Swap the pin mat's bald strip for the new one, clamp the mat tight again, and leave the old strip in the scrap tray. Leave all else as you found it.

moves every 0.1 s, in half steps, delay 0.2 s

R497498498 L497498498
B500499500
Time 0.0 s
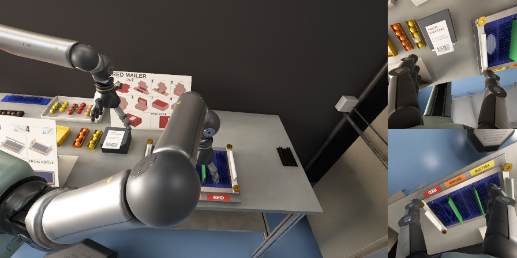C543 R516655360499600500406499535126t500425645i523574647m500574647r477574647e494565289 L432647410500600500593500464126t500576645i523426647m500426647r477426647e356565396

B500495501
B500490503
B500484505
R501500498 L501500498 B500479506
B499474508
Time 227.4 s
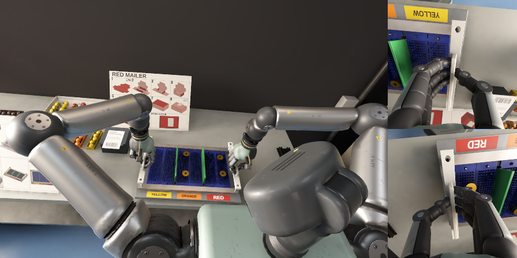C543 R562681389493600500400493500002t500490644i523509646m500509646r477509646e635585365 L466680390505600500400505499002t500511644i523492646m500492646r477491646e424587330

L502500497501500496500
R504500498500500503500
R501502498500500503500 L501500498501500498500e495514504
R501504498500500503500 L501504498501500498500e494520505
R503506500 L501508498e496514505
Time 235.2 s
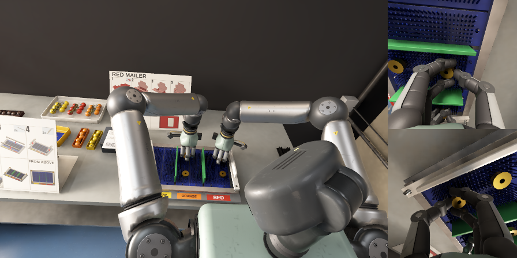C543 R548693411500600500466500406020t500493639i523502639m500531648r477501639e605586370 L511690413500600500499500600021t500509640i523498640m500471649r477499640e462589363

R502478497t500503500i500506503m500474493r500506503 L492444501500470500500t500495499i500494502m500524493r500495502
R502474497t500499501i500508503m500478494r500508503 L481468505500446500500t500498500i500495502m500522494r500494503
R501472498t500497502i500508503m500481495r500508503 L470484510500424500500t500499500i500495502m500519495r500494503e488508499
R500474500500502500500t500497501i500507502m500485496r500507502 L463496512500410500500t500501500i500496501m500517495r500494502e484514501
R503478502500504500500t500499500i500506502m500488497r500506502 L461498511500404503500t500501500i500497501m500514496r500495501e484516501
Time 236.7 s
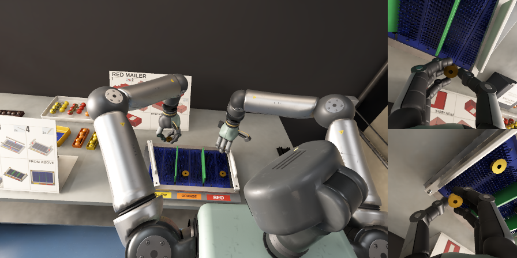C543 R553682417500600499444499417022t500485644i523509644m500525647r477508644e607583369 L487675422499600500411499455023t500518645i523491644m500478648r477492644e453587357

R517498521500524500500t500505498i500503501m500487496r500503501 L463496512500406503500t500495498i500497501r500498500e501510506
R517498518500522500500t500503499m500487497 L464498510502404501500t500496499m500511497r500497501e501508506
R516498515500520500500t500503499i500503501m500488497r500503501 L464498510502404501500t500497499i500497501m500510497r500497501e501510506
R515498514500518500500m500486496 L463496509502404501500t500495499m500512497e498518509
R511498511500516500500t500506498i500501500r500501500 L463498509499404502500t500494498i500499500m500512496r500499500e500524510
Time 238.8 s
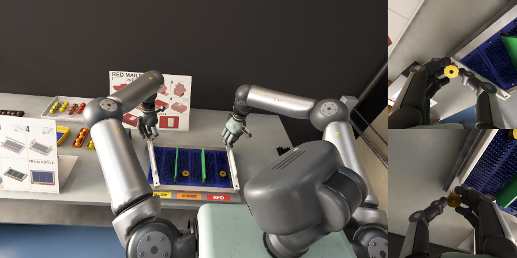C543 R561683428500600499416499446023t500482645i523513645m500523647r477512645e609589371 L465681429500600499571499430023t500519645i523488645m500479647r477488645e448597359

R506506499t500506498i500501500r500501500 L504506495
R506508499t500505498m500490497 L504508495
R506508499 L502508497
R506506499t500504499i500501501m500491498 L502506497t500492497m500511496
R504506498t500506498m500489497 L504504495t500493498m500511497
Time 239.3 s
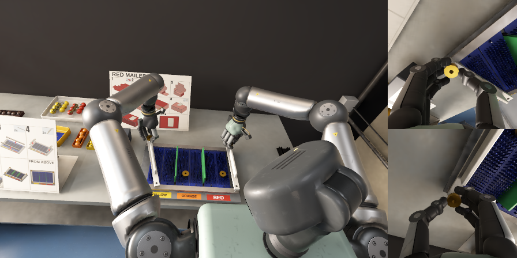C543 R562686429500600499416499446023t500482645i523513645m500523647r477512645e609590372 L465684429500600499571499430023t500519645i523489645m500479647r477489645e447598359

R504506498t500507498i500499500r500499500 L504504495i500499500r500499500
R502506497 L501504496t500494498m500512496
R501504498i500500499m500490497r500500501 L501504496
R502498497t500506498i500502500m500491497r500501500 L502496497m500513496
Rt500505498r500501500 Lt500493498
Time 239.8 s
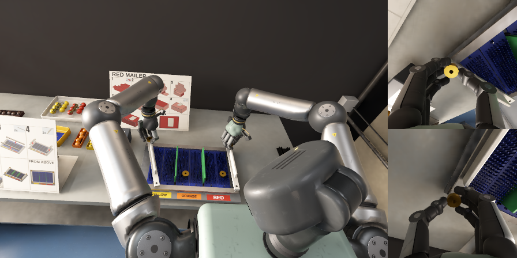C543 R562688429500600499416499447023t500482645i523512645m500523647r477512645e609591373 L465686428500600499571499430023t500519645i523488645m500479647r477488645e446599359

Ri500501501 Lr500501500
hold
hold
hold
Rt500506498m500490497
R501500498t500508498i500499500m500489497r500499500 L502500497
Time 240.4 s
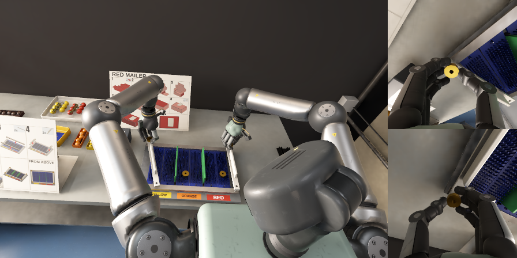C543 R562688429500600499416499447023t500482645i523513646m500523647r477513646e609591373 L465686428500600499571499430023t500520645i523488645m500479647r477489645e446599359

R500500500 L501500496
R498502499 L499500494
R500502497t500506498i500501500m500490497 L501500496
R501502496t500504498i500502500m500491498r500501500 L502502497
R502502494m500492498r500502500 L502502497
R502502494t500503499i500502501r500502501 L501502496
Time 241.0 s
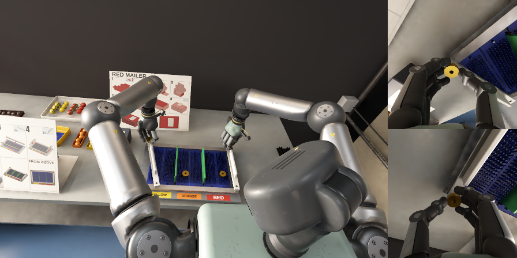C543 R562689429500600499416499446023t500482645i523512646m500523647r477512645e608592373 L465686428500600499571499430023t500520645i523488645m500479647r477489645e446599359

R502502494t500505498i500501500m500491498r500501500 L501502496
R504500495t500509497i500498499m500490497r500498499
Rt500512496i500497499m500489497r500497499 L502500497
R505500496i500497499r500497499 L502500497
R506500499m500488497 L502500497
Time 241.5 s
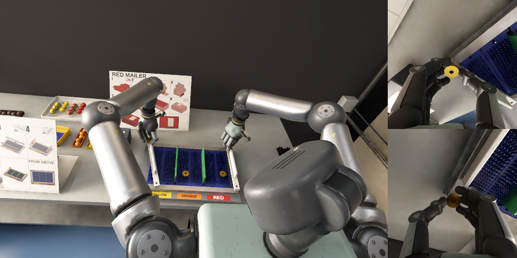C543 R562689429500600499416499447023t500481645i523514646m500522647r477513646e609592373 L465687428500600499571499430023t500520645i523488645m500479647r477489645e445600359

R503502500t500510497i500499500m500489497 L501500496
R503502500t500507497i500501500r500501500 L501502496
R503502500t500504499i500502501m500490497r500502501 L501502496m500511496r500499500
R501502498t500503499i500503501m500491497r500503501
R500502497t500502499
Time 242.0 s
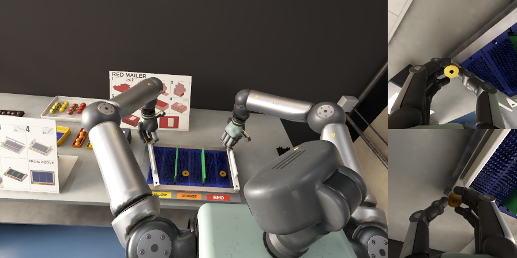C543 R563690429500600499416499446023t500483645i523512645m500524648r477511645e609593373 L465688428500600499571499430023t500520645i523488645m500479647r477489645e445600359

R501502496 Lt500492497i500501500m500513496
Rt500504499 Lt500491497r500501500
Rt500507498i500499500m500490498r500499500 Lt500490497i500502500r500502500
Rt500510496i500498499m500489497r500498499 Lm500514496
Rm500488497 Lm500513497
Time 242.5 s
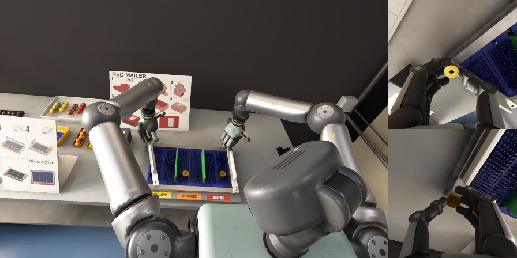C543 R562691429500600499416499446024t500481645i523514646m500523647r477513646e609593373 L465688428500600499571499430023t500519645i523489645m500479647r477488645e445600359

Rt500509497m500489497 Lt500492497i500499500m500511497r500499500
R500500497500510500500m500488497r500499500 L502502497499508502500t500494498
R500500497500522500500t500510497i500499500r500499500 L503502500500522500500t500495498i500498500m500511497r500498500
R500500497500538500500 L503502500500538500500m500510497
R500500497500556497500 L502502497498556499500t500494498m500512497
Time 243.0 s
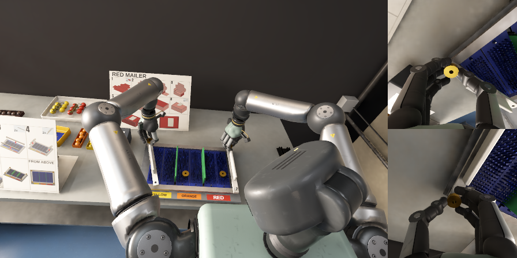C543 R562691429500600499415499447023t500482645i523513645m500523647r477512645e609594373 L465688428500600499570499429023t500519645i523489645m500478647r477490645e446600359

R501500496500578497500t500509497m500489497 L502502497500580497500t500491497i500502500m500514496r500501500
R501500496500598500500t500507497i500501500m500490497r500501500e501520506 L501502498500600497500t500487496i500504499m500516495r500503499e515482504
R501500496500610500500t500507498r500501501e499514504 L501500496500610497500t500487495
R501500496501612498500t500506498m500491498r500502501e493506502 L501502496500612497500t500488496i500502499m500514496
R500500497501610498500t500507497m500490497r500501500e493504502 L501502498500610497500t500491497i500499500m500513497e512496507
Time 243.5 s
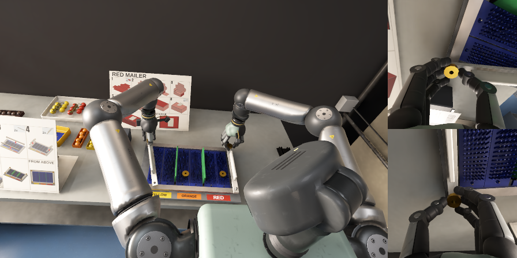C543 R562691429500600498400500508023t500482645i523512645m500523647r477511645e610597375 L465688428500600499515499401023t500519645i523489645m500479647r477489645e447597359

R500500497501610498500e493506502 L501500498500612497500t500493498r500499501
R500500497501608498500e492504501 L501500498500610497500t500494498i500498501m500512497e510504507
R500500497501612498500t500511497i500499500m500490498r500499500 L501500498498614499500r500498501e508512509
R500500497500612500500t500515494i500497499m500487496r500497499e492516507 L501502498497612498500t500495498i500498501
R500500497500608500500t500516494i500496499r500496499e492512504 L502502497497610498500m500511497r500498500e511504509
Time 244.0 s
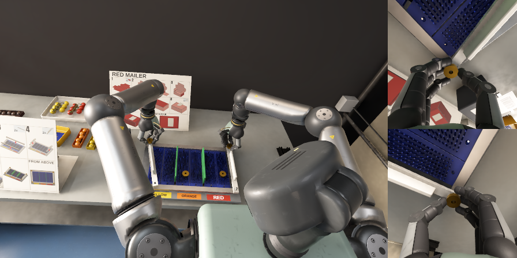C543 R562691428500600498457502590023t500481645i523513645m500522647r477512645e610598375 L465688429500600499422499438023t500519645i523490645m500478647r477490645e449594359

R501500498501574498500t500514494i500498499r500497499 L502500497498576499500t500496498
R501500498500528500500t500513496m500488497r500499500 L501502496500528500500t500494498m500512497
Rt500511496i500501500r500501500 Lt500492498i500501500m500513497r500501500
Rt500510497i500502501m500489497r500502501 Lt500489496i500502499m500515496r500503499
R503500500t500508498m500490498 Lt500490497m500513496
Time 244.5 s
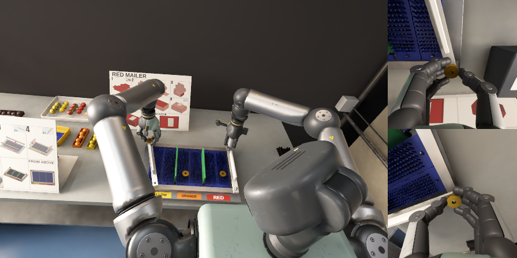C543 R561691428500600498531502595022t500482645i523510644m500523647r477509644e610600375 L465689429500600498400500508023t500519645i523488646m500479647r477488645e450594360

R503500500500498500500t500503499i500500501m500496499r500500501 L501500496t500496499i500501500m500505499r500501500
R502498501500496500500t500500499i500499499m500501500r500499499 L502498497500496500500t500501500i500498501m500499500r500498501
R502496501500492500500t500500499i500499499r500499499 L504496495500492500500r500497501
R502496501500486500500t500500499i500501499r500500499 L505496496499488502500t500501500i500497501m500499500r500497501
R503492500500468500500m500502500r500502500 L507492498499470502500t500501500i500497500r500497500
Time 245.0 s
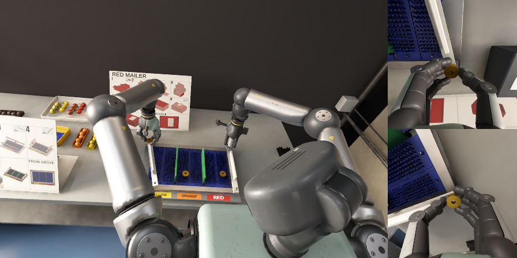C543 R561691428500600498530502595024t500481646i523511645m500523647r477510645e610600375 L465688429500600498400500508024t500519645i523490645m500478647r477490645e450594359

R503490500502448501500t500499499i500503500m500503500r500503500 L506490499502448501500t500503500i500496500m500498500r500496500
R503492500500426503500t500495500i500508501m500506500r500509501e486480495 L502494497500424503500t500506499i500492500m500495499r500491500
R504496498499406502500t500495500i500510502m500504500r500511502e483476492 L502496497500406503500t500506499i500491501m500497500r500491501
R504498498499396502500t500496499i500509502m500502499r500510502 L502498497500398503500i500492501m500499500r500492501
R501498498500394503500i500506501m500499499r500507501 L500500497500396503500t500501500m500502500e504514508
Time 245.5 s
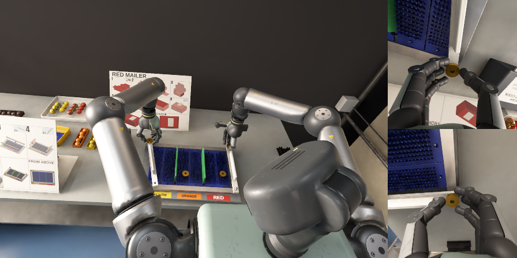C543 R561690429500600498490502599032t500477645i523514644m500526647r477513644e609597374 L465687429500600498406499467031t500524645i523484646m500475647r477484645e449596360

R501498498500396503500t500500499i500504501m500498500r500504501 L501498498499398504500t500499500e509504504
R504498495500398503500t500501500m500497500e493500500 L502496497501396506500t500498500e510500507
R504498495499396502500m500497500e498510503 L502496497502394504500i500499500e506500505
R502500497499396502500r500501500e495508504 L501498498500396503500e506504502
R502500497500394503500e493504502 L500500497500394503500
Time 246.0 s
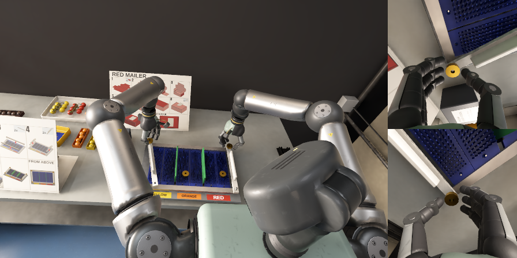C543 R561689429500600498411501546036t500473644i523523646m500527647r477523647e607591372 L465687429500600498475498403034t500527645i523477647m500475647r477477646e448599360

R501500496500398503500e498508503 L501500496500398503500
R502504497500420500500 L501504496500420503500
R502508497500448500500 L502506497500448503500
R502506497500472500500 L502506497500472500500
hold
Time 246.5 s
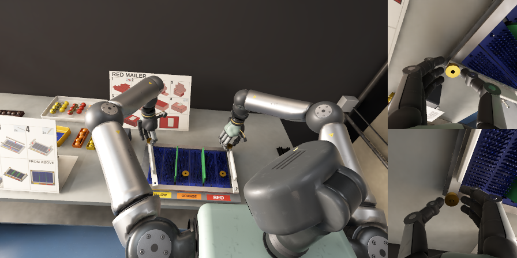C543 R561690429500600498407499463033t500474645i523524646m500525647r477524647e607592373 L465688429500600498557498418033t500526645i523476647m500475647r477476646e447601360

hold
R503498500500504500500i500499500m500499500r500499500 L502500497502506501500i500501500m500502499r500501500
R503498500500508500500t500504500i500496500m500496500r500496500 L504500495502510501500t500496500i500505500m500506499r500504500
R504498498502510501500i500495500m500495500r500495500 L504500495500510500500m500506500
R504498498502512501500t500505500i500495500m500495500r500495500 L504500495500510500500t500496500i500505500r500504500
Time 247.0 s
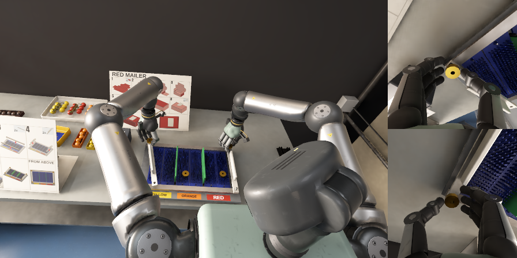C543 R561691429500600498415499447033t500474645i523524646m500525647r477524647e606592373 L465689429500600498571498429032t500525645i523476647m500476647r477477646e446603360

R504500498500516500500t500504500i500495500m500495500r500495500 L504500495500516500500t500496500i500505500m500499500r500504500
R506500499500524500500t500504500m500500499r500496500 L504500495500526500500t500496500r500504500
R504500498500544500500t500513496i500494498m500492498r500494498 L502500497500546500500t500496500e512490504
R505500496500564500500t500525488i500488495m500484494r500488495 L501500496500566500500t500495498i500503498m500507498r500502499
R504498495500584497500t500532482i500484493m500477492r500484493 L500500497500586497500t500481492i500510496m500516496r500509497
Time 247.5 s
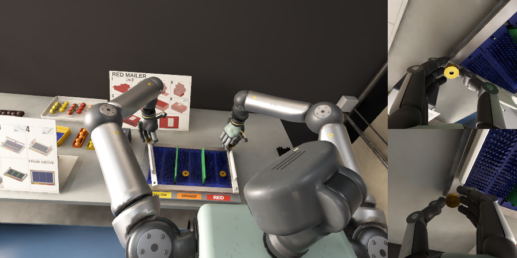C543 R562691429500600498408499460025t500479645i523517647m500522647r477517647e608593373 L465689429501600498560498420026t500521644i523483647m500477647r477482646e446602360

R499498494500598497500t500527485i500489495m500478492r500489495 L497500498500598497500t500470484i500516493m500523492r500516494e513484503
R496498495501602498500t500524487i500494498m500474491r500494498e496514505 L497498498501604496500t500469483i500515494m500524492r500515494
R495498496501604498500t500521490i500500501m500475492r500500501e493508502 L498498499501608496500t500471484m500524491
R494498498500604497500t500518492i500502502m500479494r500502502e486506502 L499498504501606496500t500476488i500503500m500525492r500502499
R494498498500604497500t500516493i500503502m500480494r500503502e484502501 L501498506500604497500t500482491i500498502m500522494r500497502e517494508
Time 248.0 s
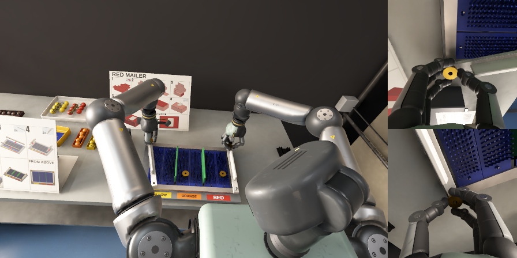C543 R563691428500600498408501539022t500485643i523502640m500524647r477502640e611598375 L465689428500600497484497401022t500516643i523497641m500476647r477496642e448597360

R496498499500604497500t500514494i500504502m500482495r500504502e487504500 L504498505500606497500t500485494i500495503m500519495r500495503e511504509
R496498499500604497500t500512495i500504502m500484496r500504502e489506501 L504498505500606497500t500488495i500494503m500518495r500494503
R497498500500604497500t500511496i500504502m500485497r500504502 L505498504500604497500t500491496i500494502m500516496r500495502e511506509
R497498500501596498500t500510496i500504501m500485496r500503501 L506498502500598497500t500492497i500495502m500515496r500495502
R499498502500562500500t500509497i500503501r500503501 L504498501500564497500t500493497m500514496
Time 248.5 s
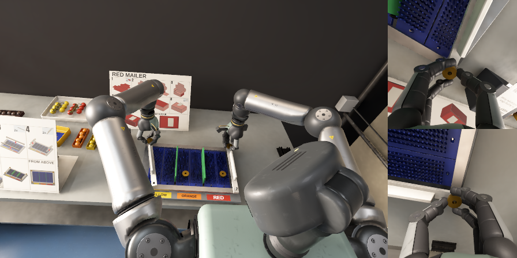C543 R562691428500600497483503598022t500483644i523506643m500523647r477506643e610598375 L464689428500600497408499460023t500516643i523497642m500475648r477495643e450594359

Rt500508497i500503501m500488497r500503501 L506498499m500516496
R501498498500502500500t500508497m500487496 Lt500491497
Lt500489497m500516496r500501500
Rt500506498m500490498 Lt500491497i500501500m500512497
R501498498500498500500t500502499m500497499 L506498499500498500500t500497499i500501500m500504499r500501500
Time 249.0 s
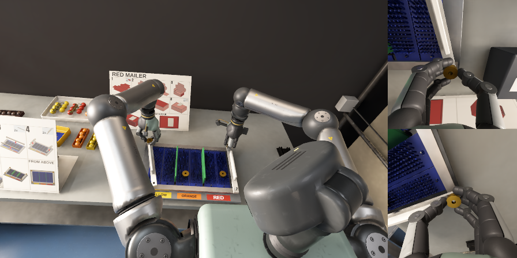C543 R561691428500600497530503595023t500482645i523510645m500522647r477510645e610601376 L464689429500600497400500507023t500518644i523492644m500477647r477491644e450594360

R500498500500494500500t500499500m500501500 L506496499500496500500t500500499i500499500m500499500r500499500
R502496501500490500500 L506496499500492500500t500501500r500498500
R502494501502484501500i500501500m500501500r500501500 L506494499500484500500i500498500m500499500
R504492501500466503500t500500499i500502500m500501500r500502500e490486497 L507492498500464503500t500500499i500498500m500498500r500498500
R504492501499444502500t500498499i500504500m500503500r500504500 L507490498500444503500t500502499i500496500m500496499r500496500
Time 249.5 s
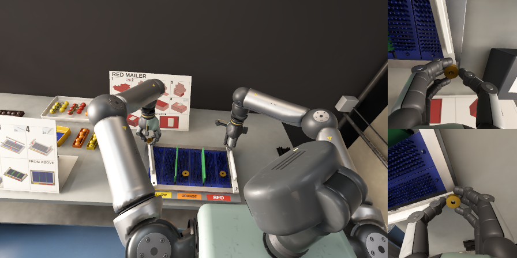C543 R561691429500600497524503597027t500479645i523510645m500523647r477511645e609601376 L465689429500600497400500501027t500520645i523492644m500476648r477490644e450594360

R504492498500422503500t500495500i500510501m500505500r500509501 L505492496500422503500t500505499i500491501m500495499r500490501
R502496497500406503500t500495499i500510501m500503499r500510501 L502496497500406503500t500505500i500488502m500498500r500489502
R502498497500398503500i500509501m500501499r500509501e483478492 L501498498499398504500t500505500i500489502m500501500r500491502e501520508
R502500497500396503500t500499500m500498500 L500500497499396504500r500494501e508510509
R502498497500396503500i500503501r500503501 L501498496501396506500t500500501i500496501m500503500e506506505
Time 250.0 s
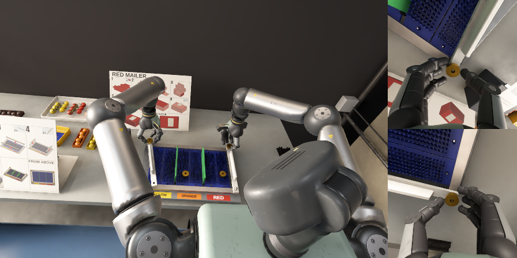C543 R561690429500600497466503594035t500474645i523518646m500527647r477518646e608596374 L465687429500600497416499446036t500525644i523484645m500472647r477482645e449598360

R502498497499396502500m500498500e488498499 L501498496502396504500m500503499e505502504
R502498497499396502500t500501500e493508502 L502498497500396503500
R502500497500396503500e498510503 L501498498500396503500i500499500e508502506
R504500498500396503500m500499500e499506502 L501500498501396506500t500499500
R504500495499402502500 L504498495501402506500
